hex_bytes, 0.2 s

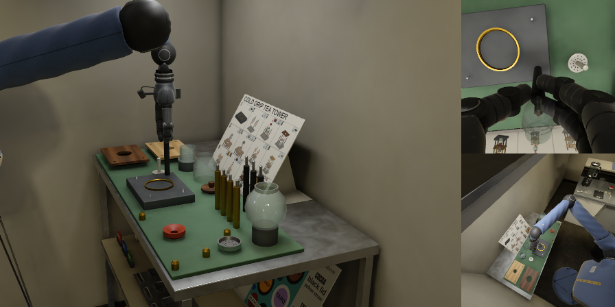R -206 465 1634, 0 100 0, -24 -1 97, 4, tips 0 -19 176, 15 7 178, -15 10 177. Base. Camera 643, 0 31 95, 100 -1 0

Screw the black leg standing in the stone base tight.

8008008007FA7FDBE1FFF800800800800800800800800800800800800
